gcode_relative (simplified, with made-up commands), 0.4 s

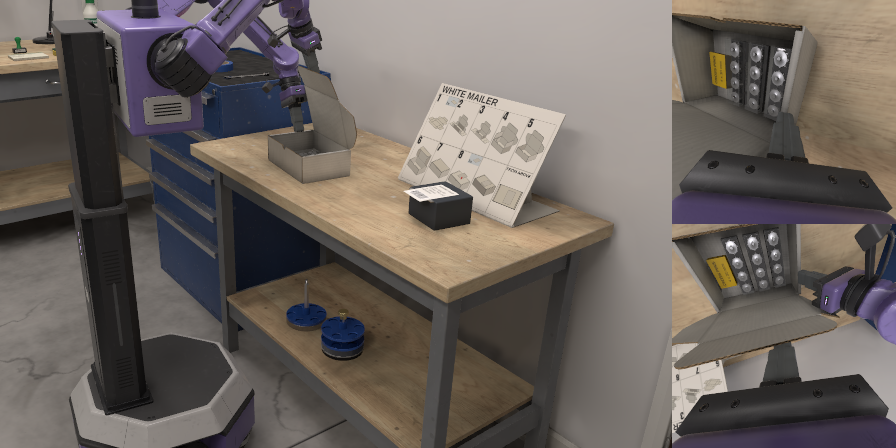R 536 92 287, 38 17 -91, -8 98 15, 0. L 530 187 91, 2 -41 -91, -2 91 -41, 0. Base. Camera -316 -1701 670, 42 81 -40, 89 -45 2

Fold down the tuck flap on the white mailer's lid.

T1 G91 G1 X-28.9 Y4.2 Z-42.0
T2 G91 G1 X-0.1 Y0.3 Z0.1
